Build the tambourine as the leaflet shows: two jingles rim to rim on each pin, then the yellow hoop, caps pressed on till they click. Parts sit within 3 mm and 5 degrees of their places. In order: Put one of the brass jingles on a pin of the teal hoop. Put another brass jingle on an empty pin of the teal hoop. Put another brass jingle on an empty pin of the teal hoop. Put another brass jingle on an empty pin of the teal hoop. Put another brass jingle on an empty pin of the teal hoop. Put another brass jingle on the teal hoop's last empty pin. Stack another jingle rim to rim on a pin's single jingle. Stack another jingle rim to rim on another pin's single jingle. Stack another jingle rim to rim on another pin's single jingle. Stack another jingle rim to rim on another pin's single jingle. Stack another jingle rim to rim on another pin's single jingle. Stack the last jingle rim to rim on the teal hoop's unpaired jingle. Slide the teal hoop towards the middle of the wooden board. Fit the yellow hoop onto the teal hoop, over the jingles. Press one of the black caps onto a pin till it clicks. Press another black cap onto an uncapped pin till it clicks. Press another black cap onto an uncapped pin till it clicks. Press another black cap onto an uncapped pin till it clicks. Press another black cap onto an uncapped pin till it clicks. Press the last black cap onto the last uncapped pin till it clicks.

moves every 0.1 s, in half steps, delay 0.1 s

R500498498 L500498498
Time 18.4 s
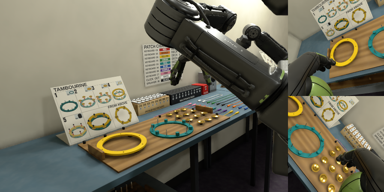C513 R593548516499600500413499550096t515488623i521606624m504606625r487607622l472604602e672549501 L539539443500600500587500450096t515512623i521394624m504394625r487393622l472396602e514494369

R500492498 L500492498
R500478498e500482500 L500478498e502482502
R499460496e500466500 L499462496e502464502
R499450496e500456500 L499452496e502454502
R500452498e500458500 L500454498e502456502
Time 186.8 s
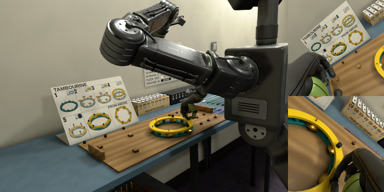C513 R550602527500600500442500581003t518533607i519556609m507545563r490543557l478542551e620543560 L505528469500600500569500428014t518474606i517433607m506457574r490460566l479461560e487502387

R502508500t500498500i500501500 L456554527500496500500
R502504500t500496501i500504499 L443568536500494500500
Rt500493499i499509499m500500501r500499501l500500501 L439572538500494500500
Rt499490500i498513499m500499505r500498504l501498503 L439572538500494502500e488526512
R502496500t499495499i499509499m500498507r500500504l501497504 L441572538502494502500
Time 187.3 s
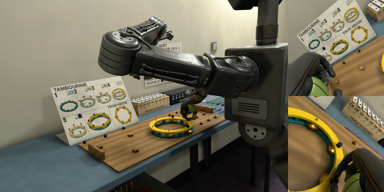C513 R550603528500600500442500581009t518529608i518560608m507545563r490543557l478542551e620544560 L493543477501600499572499430014t518474606i517433607m506457574r490460566l479461560e484509390

R502480500t499500499i499504499m500498508r500499505l500499504 L441570538502494502500
R506460501t500503499m500500506l500500503 L441572538500494502500
R515434506500498500500i500499500m500501504l500500503 L439572538500494502500
R526416510500496500500m500501503r500500502 L441572538502494502500
R534404513500494500500t500501500r500500502e544440509 L441572538502494502500e493522532
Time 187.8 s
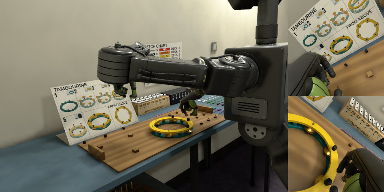C513 R551596528500600500441500581016t517525606i517568607m507543572r490541563l478540557e622540560 L476563487500600499576499435014t518474606i517433607m506457574r490460566l479461560e481517396

R539396514500494500500r500500502l501500502e548434508 L441572538502494502500e495508521
R539396514500494498500e551440504 L439570538502494502500e493528544
R539398514500494498500r500499501e551448500 L440568540500494502500
R539396516500494500500r500499501e558446497 L440572540500494500500
R539398516500494500500e556454493 L440572540502494502500
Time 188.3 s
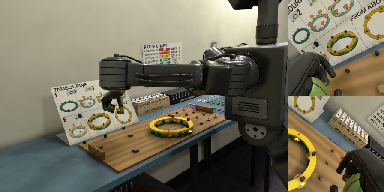C513 R561569532500600500437500578014t517526606i517568608m507544574r490541565l479539559e635524562 L460583497500600499579499439014t518474606i517433607m506457574r490460566l479461560e479524406

R539394516500494498500e551458492 L441572538502494502500
R539396514500494498500e545460489 L447570535502494502500
R539396514500494500500 L458564527502494502500
R539402514500496500500 L471554519
R539418514500496498500 L487528510
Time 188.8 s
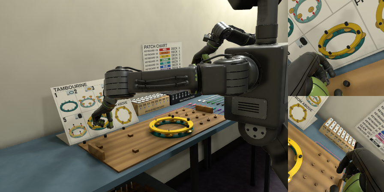C513 R571541536500600500433500574014t517526606i517568608m507544574r490540566l479539560e649513560 L445602507501600499582499443014t518474606i517433607m506457574r490460566l479461560e480534420

R532438511500496498500
R519466505
hold
hold
hold
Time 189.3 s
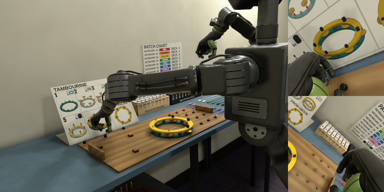C513 R578528539500600500431500572014t517526606i517568608m507544574r490540566l479539560e654510558 L443606508500600500582500443014t518474606i517433607m506457574r490460566l479461560e481536423

hold
hold
hold
hold
L504512497t500495500i500504500
L508526497
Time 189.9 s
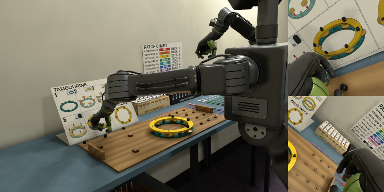C513 R577528539501600500431500572014t517526606i517568608m507544574r490540566l479539560e654510558 L443606508500600500582500443014t518474606i517433607m506457574r490460566l479461560e481536423

L508526499i500504500
L504518499t500498500i501505500
Lt500499500
L502500498t500498500i501505500
Lt500497500i500505500
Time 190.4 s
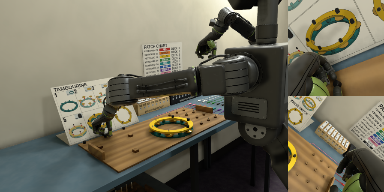C513 R577528539501600500431500572014t517526606i517568608m507544574r490540566l479539560e654510558 L444612508500600500582500443006t518468606i518440607m506457574r490460566l479461560e481539423

Lt500497500
Lt500500499i500501499
Lt501498498i501502498m500500498r500500498l500499498
L500494500t501496497i501505497m500500497r500500497l501500497
L502482500500498500500t501495498m500500497
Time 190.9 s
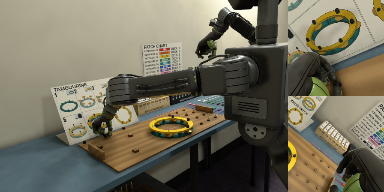C513 R577528539501600500431500572014t517526606i517568608m507544574r490540566l479539560e654510558 L444612508500600500582500443003t518467606i519442607m506457573r490460566l479461559e481539423

L512450496t500495498i501506497m500500497r500500497l501500497e495472495
R502498498 L525426494500498500500m500500497r500500497e495458481
L555432489500498500500t500495498i501507497m500500497l500500497e494464477
L583452485500496500500m500500497r500500497l500500498e494476477
L600482480e497490484
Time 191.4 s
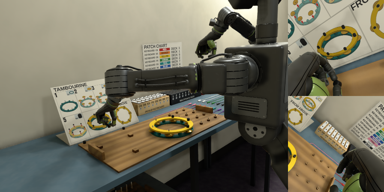C513 R577528539500600500431500572014t517526606i517568608m507544574r490540566l479539560e654509558 L452598507500600501583501445002t518466606i518442608m506456569r490460561l479461555e480532419

L606492481500498500500m500500497r500500497l500499498e498494490
L606500479500496498500e500498498
L608500480m500500497r500499498l500499498e501500506
L608500480498498498500e503500520
L610500480498498500500e505502530
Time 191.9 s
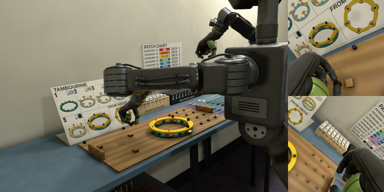C513 R577528539501600500431500572014t517526606i517568608m507544574r490540566l479539560e654509558 L480597502500600501585500447002t518466606i518442608m507456565r491460558l479460552e480530416

L610500480500496500500m500499498r499499499l500499499e506504536
L610500480e509508545
L610500480498496498500e513512557
L606502481t499495498m500499500r500499499e516514562
L590512483500498500500e520516562
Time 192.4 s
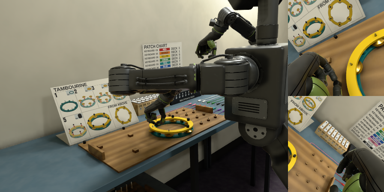C513 R577528539500600500431500572014t517526606i517568608m507544574r490540566l479539560e654510558 L509597496500600500587500450002t518466606i518442608m507455562r490459557l478459551e481531427

L571520486500498500500
L539514492
L513504496
hold
hold
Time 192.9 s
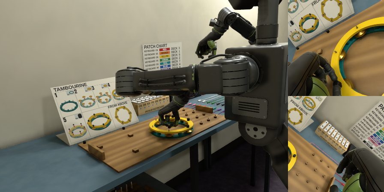C513 R577528539500600500431500572014t517526606i517568608m507544574r490540566l479539560e654510558 L522600495499600500587501451003t517466606i518442608m507455563r490458556l478459551e485535437

hold
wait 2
L497500496
hold
hold
L502498498
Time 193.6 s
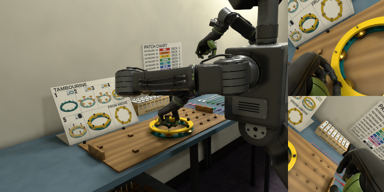C513 R577528539500600500431500572014t517526606i517568608m507544574r490540566l479539560e654510558 L521600494500600500587500451003t517466606i518442608m507455563r490458556l478459551e485535437

hold
L500500498
L495502495
L495506495
R499498496 L497508496
L499508496
L500510498
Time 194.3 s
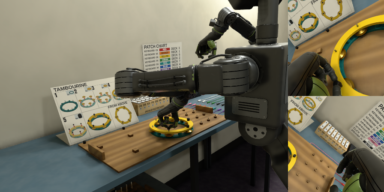C513 R577528539500600500431500572014t517526606i517568608m507544574r490540566l479539560e654510558 L521601494500600500587500451003t517466606i518442608m507455563r490458556l478459551e485536436

L500508498
hold
hold
Lt501494498i502509495r500499500
L500500498t501488494i503513491m500501501l500500501
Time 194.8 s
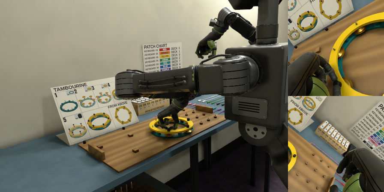C513 R577528539500600500431500572014t517526606i517568608m507544574r490540566l479539560e654510558 L521603494500600500587500451003t517466606i518442608m507455563r490458556l478459551e485537436

L500506498t502485492i504516489
L499510496t502484492
L499512496i504517489m500499499l500500499
L500516498
hold
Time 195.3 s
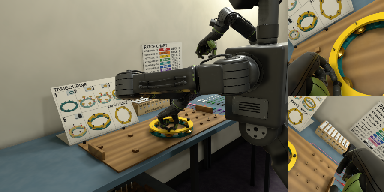C513 R577528539500600500431500572014t517526606i517568608m507544574r490540566l479539560e654510558 L521604494499600501587501451002t518466606i518442607m507456563r490457556l478459552e485538436

Lt502483491i504516491
L500506498
L500498498
L500492498
L500488498
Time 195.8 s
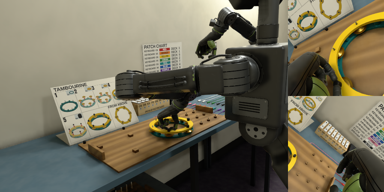C513 R577528539500600500431500572014t517526606i517568608m507544574r490540566l479539560e654510558 L520604494500600500587501451003t518466606i518443608m507455563r490457556l478459551e485538436

hold
L501492496
Li504516489
hold
hold
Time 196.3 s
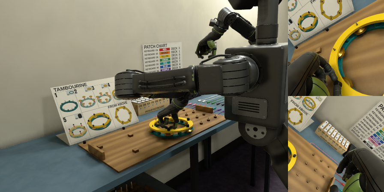C513 R577528539500600500431500572014t517526606i517568608m507544574r490540566l479539560e654510558 L520602494500600500587500451002t518466607i518443608m507455563r490457556l478459551e484537436

L500502498t501488494i502511493
L502508498t500497499i500503499
L502506498t500502500i500499500
Lt500504501i499496500
Lt500507500i499492500m500500501r500500501l500500501
L500498498t499510500i499489499m500501505r500501502l501501503
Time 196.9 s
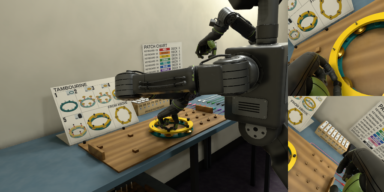C513 R577528539500600500431500572014t517526606i517568608m507544574r490540566l479539560e654510558 L520603494500600500587500451005t518468607i518441609m507455563r490457556l478459551e485538436

L500486498t499505500i499493499m500502507r500502506l501503504e500488502
L496472501t500501499m500502507r500501504l501502505e498480498
L474466516500494500500t500498500m500501507e497476496
L447470533500488500500i500501500r500500502e497478492
L425480547500484498500l500500502e497482492
